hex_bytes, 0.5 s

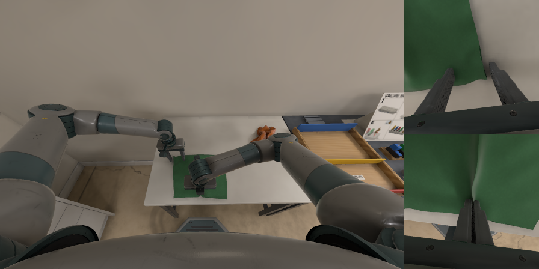R -9 709 188, -1 100 0, 100 1 2, 3. L -144 704 370, 7 100 0, -100 7 -2, 66. Base. Head 0 52. Camera 715, 0 79 61, 100 0 0

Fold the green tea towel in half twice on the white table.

800800800800800800FFF7E16B46AF79E7EC7ED7BA800800800800800
